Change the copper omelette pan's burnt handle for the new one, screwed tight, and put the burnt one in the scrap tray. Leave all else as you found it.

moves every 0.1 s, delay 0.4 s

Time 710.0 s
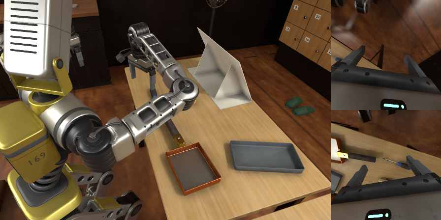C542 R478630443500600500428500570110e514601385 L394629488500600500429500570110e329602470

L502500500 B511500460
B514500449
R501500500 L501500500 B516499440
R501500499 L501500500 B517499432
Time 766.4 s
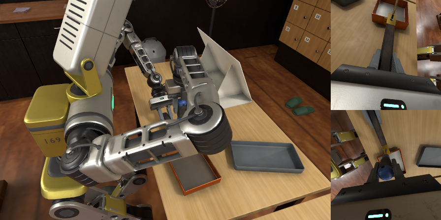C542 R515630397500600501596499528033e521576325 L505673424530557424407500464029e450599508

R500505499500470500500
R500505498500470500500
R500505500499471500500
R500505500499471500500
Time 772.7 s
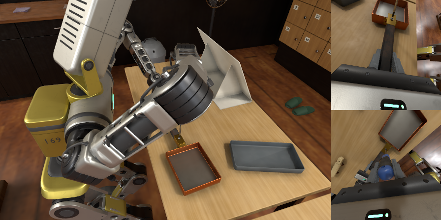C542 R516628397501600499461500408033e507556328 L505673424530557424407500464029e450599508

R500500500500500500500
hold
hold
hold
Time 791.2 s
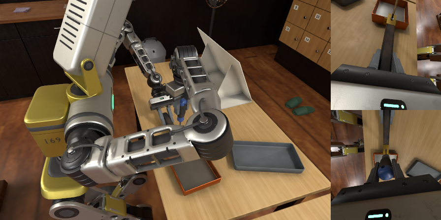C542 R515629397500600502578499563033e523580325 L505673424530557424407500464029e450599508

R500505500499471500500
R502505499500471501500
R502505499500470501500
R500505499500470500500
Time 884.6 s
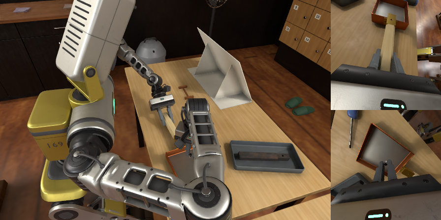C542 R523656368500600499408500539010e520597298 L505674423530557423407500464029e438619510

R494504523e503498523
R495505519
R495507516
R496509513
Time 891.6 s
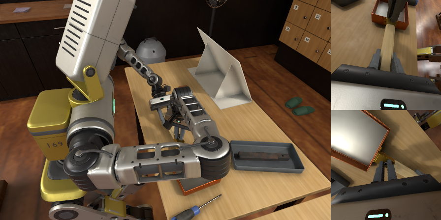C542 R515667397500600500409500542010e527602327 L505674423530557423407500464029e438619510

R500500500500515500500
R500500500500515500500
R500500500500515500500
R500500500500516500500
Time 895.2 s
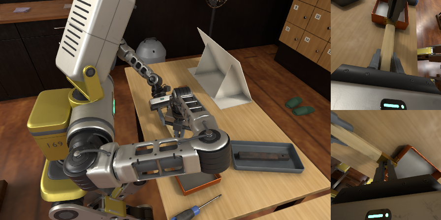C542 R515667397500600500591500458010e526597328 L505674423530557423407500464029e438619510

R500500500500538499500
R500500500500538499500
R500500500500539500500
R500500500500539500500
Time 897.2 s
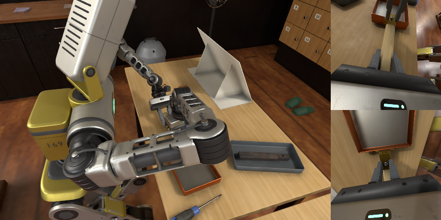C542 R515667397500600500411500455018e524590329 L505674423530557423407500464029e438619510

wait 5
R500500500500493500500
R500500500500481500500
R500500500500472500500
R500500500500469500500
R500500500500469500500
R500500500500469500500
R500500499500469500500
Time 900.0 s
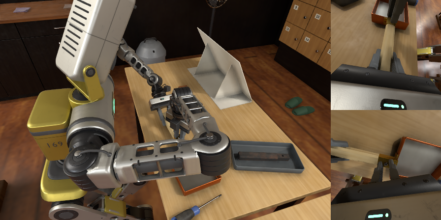C542 R515667397500600500578500437018e526598327 L505674423530557423407500464029e438619510

R500500500500469500500
R500500500500469500500
R500500500500469500500
R500500500499469500500
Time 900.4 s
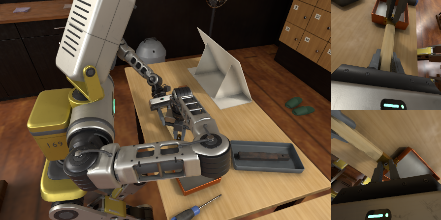C542 R515667397500600500598500479018e527600327 L505674423530557423407500464029e438619510

R500500500499476500500
R500500500500488500500
hold
hold
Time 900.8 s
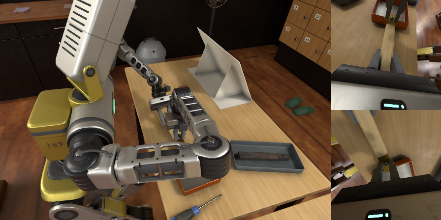C542 R515667397500600500597500525018e527601327 L505674423530557423407500464029e438619510

hold
hold
hold
hold
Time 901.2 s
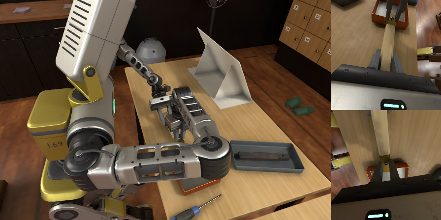C542 R515667397501600499589500546018e527602327 L505674423530557423407500464029e438619510

R500500500500500500494
hold
R500500500500500500496
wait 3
R500500500500500500497
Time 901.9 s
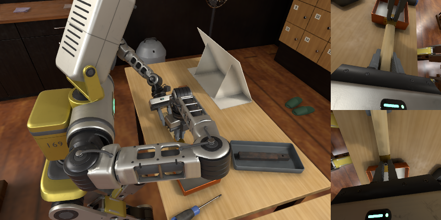C542 R515667397500600499589500546012e527602327 L505674423530557423407500464029e438619510

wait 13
R500500500500509500500
R500500500500525500500
R500500500500536500500
R500500500500540500500
R500500500500540500500
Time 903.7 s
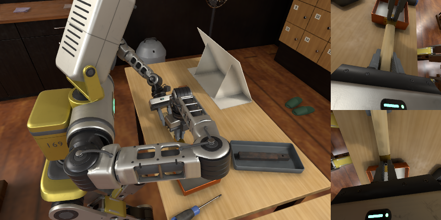C542 R515667397500600499590500544010e527602327 L505674423530557423407500464029e438619510

R500500500500540500500
R500500500500540500500
R500500500500540500500
R500500500500540500500
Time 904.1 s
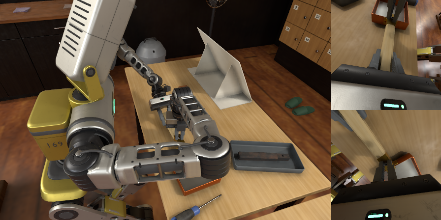C542 R515667397500600499600500493010e527601327 L505674423530557423407500464029e438619510

R500500500500540499500
R500500500500540499500
R500500500500540500500
R500500500500540500500
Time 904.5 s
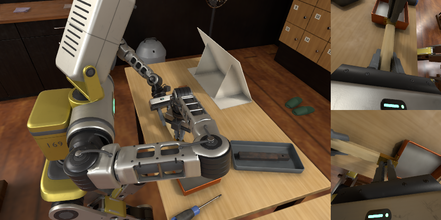C542 R515668397500600500579500438010e527601327 L505674423530557423407500464029e438619510

R500500500500540500500
R500500500500540500500
R500500500500540500500
R500500500500540500500
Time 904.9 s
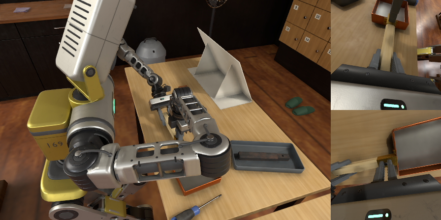C542 R515668397500600500530500405010e527600327 L505674423530557423407500464029e438619510

R500500500500540500500
R500500500500540500500
R500500500500540500500
R500500500500540500500
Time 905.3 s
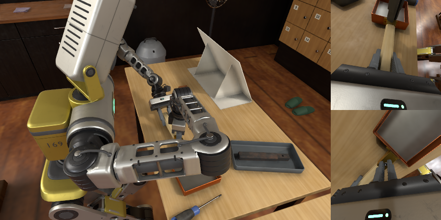C542 R515668397500600500471500404010e526598327 L505674423530557423407500464029e438619510

R500500500500531500500
R500500500500515500500
hold
hold
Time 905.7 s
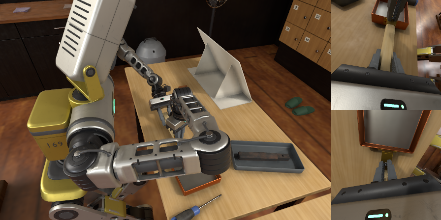C542 R515668397500600500427500432010e526597327 L505674423530557423407500464029e438619510

R500500500500500500508
hold
hold
hold
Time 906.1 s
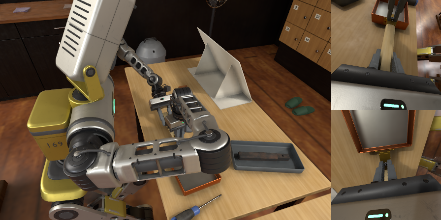C542 R515668397500600500411500455010e526596327 L505674423530557423407500464029e438619510

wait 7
R500500500500493500500
R500500500500481500500
R500500500500472500500
R500500500500469500500
R500500500500469500500
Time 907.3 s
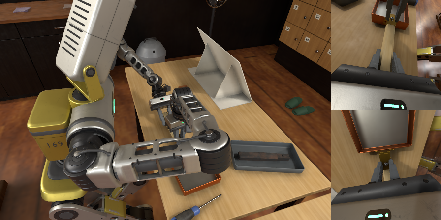C542 R515668397500600500411500455018e526596327 L505674423530557423407500464029e438619510

R500500500500469500500
R500500500500469500500
R501500500500469500500
R501500499500469500500
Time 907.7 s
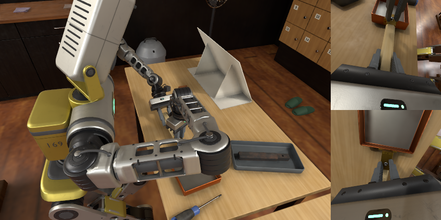C542 R515668397499600500433500426018e526598327 L505674423530557423407500464029e438619510

R500500499500469500500
R499500500500469500500
R500500501500469500500
R500500501500469500500
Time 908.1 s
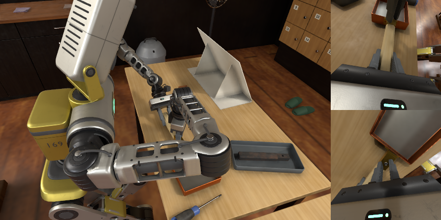C542 R515668397499600500473500404018e527599327 L505674423530557423407500464029e438619510

R500500500500469500500
R499500499500469500500
R500500499500470500500
R500500500500470500500
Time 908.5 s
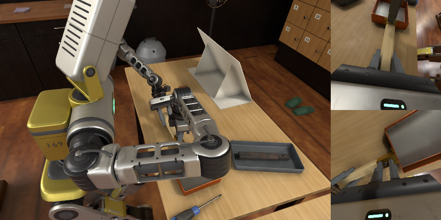C542 R515668397499600500519500402018e527601327 L505674423530557423407500464029e438619510

R500500501500469500500
R500500500500469500500
R500500500500469500500
R500500500500469500500
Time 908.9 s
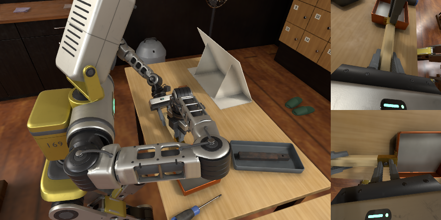C542 R515668397500600499561500421018e527602327 L505674423530557423407500464029e438619510

R500500500500469500500
R500500499500469500500
R501500499500469500500
R501500500500469500500
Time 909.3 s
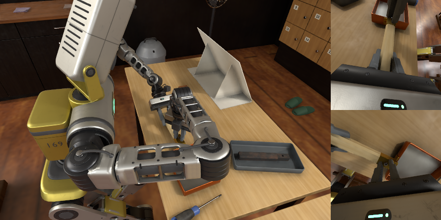C542 R515668397500600499590500456018e527603327 L505674423530557423407500464029e438619510

R500500501500469500500
R499500501500469500500
R499500500500476500500
R500500500500489500500
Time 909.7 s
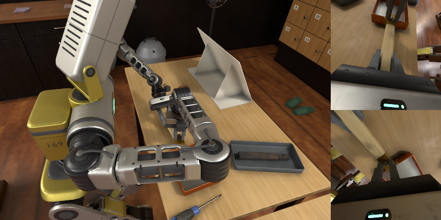C542 R515668397500600499600500496018e527604327 L505674423530557423407500464029e438619510

hold
hold
hold
hold
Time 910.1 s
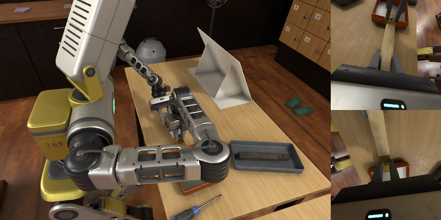C542 R515668397501600499590500543018e527605327 L505674423530557423407500464029e438619510

hold
hold
R500500499500499500494
hold
R500500500500500500496
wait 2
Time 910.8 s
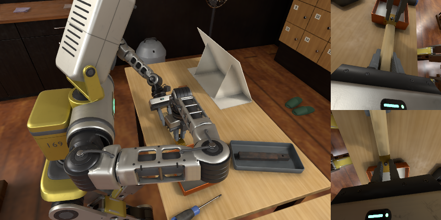C542 R515668397501600499590500545018e527605327 L505674423530557423407500464029e438619510

hold
R500500500500500500497
hold
hold
hold
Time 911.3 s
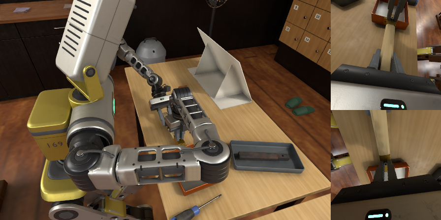C542 R515668397501600499589500545010e527605327 L505674423530557423407500464029e438619510

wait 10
R500500500500509500500
R500500500500525500500
R499500500500536500500
R499500500500540500500
R499500501500540500500
R499500501500540500500
R500500501500540500500
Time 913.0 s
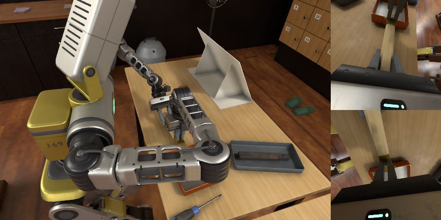C542 R515668397501600499596500529010e527605327 L505674423530557423407500464029e438619510

R500500500500540500500
R500500500501540500500
R500500500501540500500
R500500501500540500500
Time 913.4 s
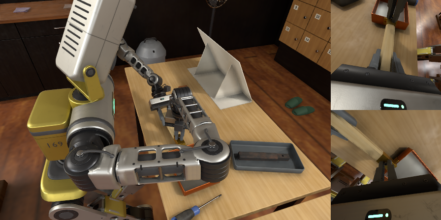C542 R515668397500600499596499470010e527604327 L505674423530557423407500464029e438619510

R500500501500540500500
R500500501500539500500
R500500500500539500500
R500500500500540500500
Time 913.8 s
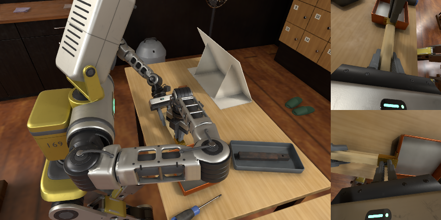C542 R515668397499600500562500422010e527604326 L505674423530557423407500464029e438619510

R500500500500540500500
R500500500500540500500
R500500500500540500500
R500500500500540500500
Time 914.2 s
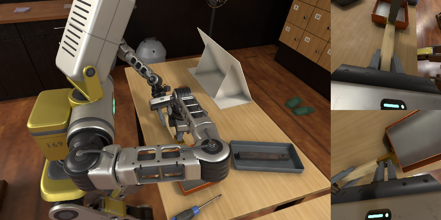C542 R515668397499600500508500400010e527604327 L505674423530557423407500464029e438619510

R501500500500540500500
R501500500500540500500
R501500500499531500500
R500499499499515500500
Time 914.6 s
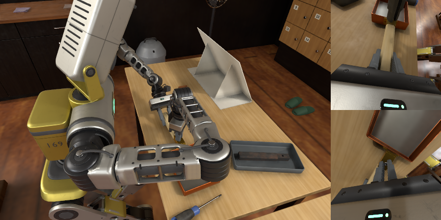C542 R515668397499600500450500413010e527603326 L505674423530557423407500464029e438619510

R500499499500504499500
hold
R500500500500500500500
R500500500500500500508
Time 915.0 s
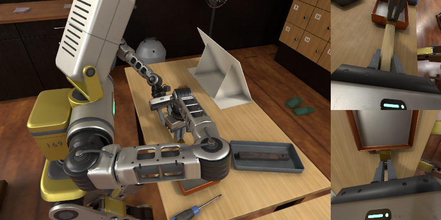C542 R515668397499600500412500452010e527602327 L505674423530557423407500464029e438619510

hold
hold
hold
hold
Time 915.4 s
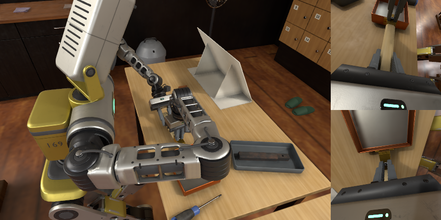C542 R515668397500600501411500455010e527602326 L505674423529557423407500464029e438619510

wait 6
R500500500500493500500
R500500500500481500500
R500500500500472500500
R500500500500469500500
R500500500500469500500
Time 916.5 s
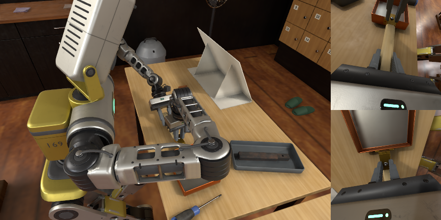C542 R515668397500600501411500454018e527602326 L505674423529557423407500464029e438619510

R500500500500469500500
R501500500500469500500
R501500500500469500500
R500500500500469500500
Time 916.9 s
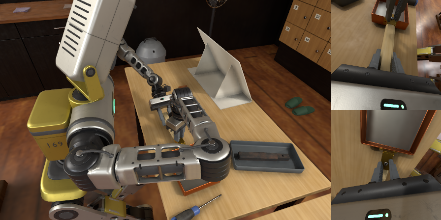C542 R515668397500600500432500426018e527603326 L505674423529557423407500464029e438619510

R500500500500469500500
R500500500500469500500
R500500500500469500500
R500500500500469500500
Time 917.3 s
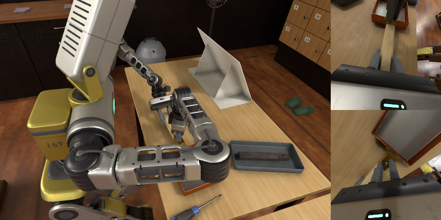C542 R515668397499600500473500404018e527604326 L505674423529557423407500464029e438619510

R500500500500469500500
R500500500500469500500
R500500499500469500500
R500500499500469500500
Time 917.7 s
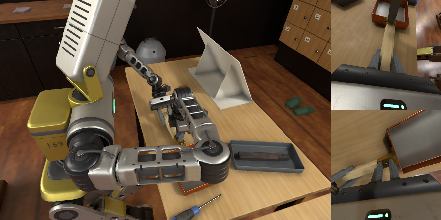C542 R515668397499600500525500403018e527605326 L505674423529557423407500464029e438619510

R500500500500469500500
R500500500500469500500
R500500500500470500500
R500500500500470500500
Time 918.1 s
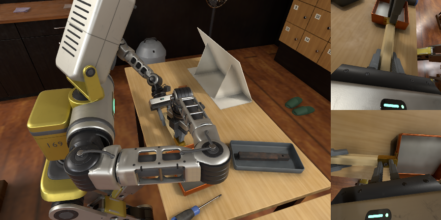C542 R515668397499600500561500421018e527606326 L505674423529557423407500464029e438619510

R499500500500469500500
R499500500500469500500
R500500500500469500500
R500500500500469500500
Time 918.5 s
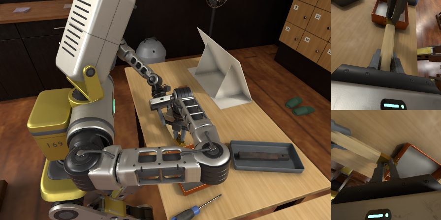C542 R515668397500600499592500461018e527606326 L505674423529557423407500464029e438619510

R500500500500469500500
R500500500500469500500
R500500500500476500500
R500500500500488500500
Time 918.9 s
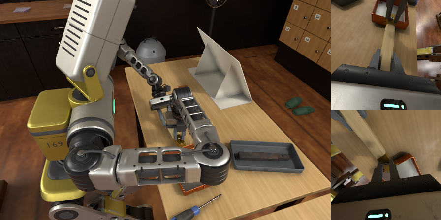C542 R515668397500600499600500507018e528607326 L505674423529557423407500464029e438619510

hold
hold
hold
hold
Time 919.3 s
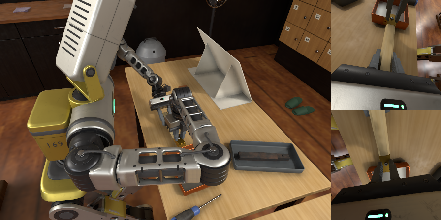C542 R515668397500600499590500544018e528608326 L505674423529557423407500464029e438619510

hold
hold
R500500500500500500494
hold
R500500500500500500496
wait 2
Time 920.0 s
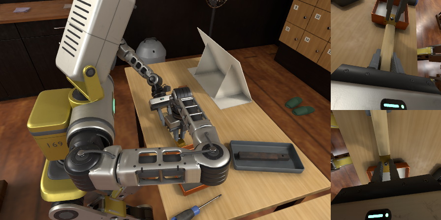C542 R515668397500600499589500545018e528608326 L505674423529557423407500464029e438619510

hold
R500500500499500500497
hold
R500500500500500500500
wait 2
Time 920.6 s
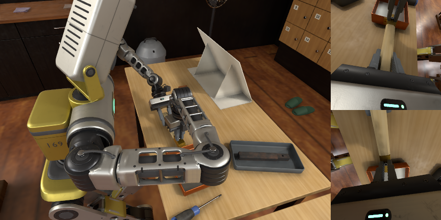C542 R515668397500600499589500545010e528608326 L505674423529557423407500464029e438619510

hold
hold
hold
hold
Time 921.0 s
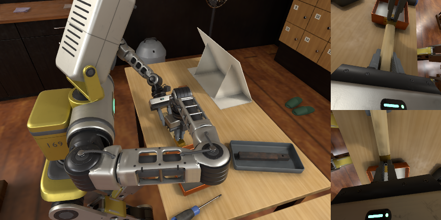C542 R515668397500600499589500545010e528607327 L505674423529557423407500464029e438619510

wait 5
R500500500500509500500
R500500500500525500500
R500500500500536500500
R500500500500540500500
R500500500500540500500
R500500500500540500500
R500500500500540500500
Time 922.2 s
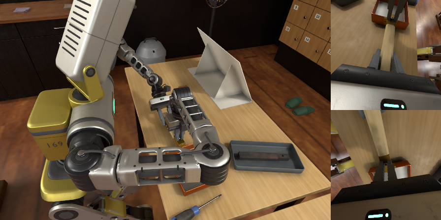C542 R515668397500600499596500529010e528608327 L505674423529557423407500464029e438619510

R500500501500540500500
R500500501500540500500
R500500501500540499500
R500500500500540499500
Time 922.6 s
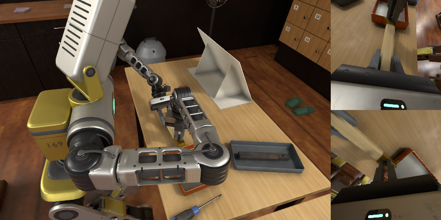C542 R515668397500600499596500471010e528607327 L505674423529557423407500464029e438619510

R500500500500540500500
R500500500500540500500
R500500500500540500500
R500500500500540500500
